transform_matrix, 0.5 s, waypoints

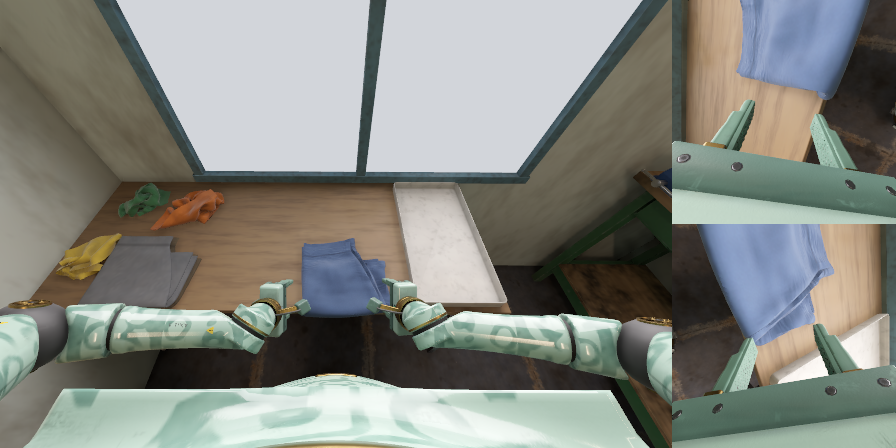R 354 -135 926, 60 18 -78, 80 0 61, 66. L 351 128 925, 60 -16 -78, -79 0 -61, 65. Base. Head 0 52. Camera 94 0 1568, 62 0 -79, 0 -100 0
right matrix: -0.107 0.796 0.596 0.354 0.984 -0.002 0.180 -0.135 0.145 0.606 -0.782 0.926; gripper: 0.066
left matrix: -0.096 -0.792 0.602 0.351 -0.987 -0.004 -0.163 0.128 0.132 -0.610 -0.781 0.925; gripper: 0.065
base: 0.000 0.000 0.000
head: 0.002 0.906

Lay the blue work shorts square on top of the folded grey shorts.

right matrix: -0.162 0.573 0.803 0.325 0.983 0.022 0.182 -0.119 0.087 0.819 -0.567 0.843; gripper: 0.075
left matrix: -0.077 -0.574 0.815 0.316 -0.994 -0.020 -0.109 0.090 0.079 -0.819 -0.569 0.842; gripper: 0.075
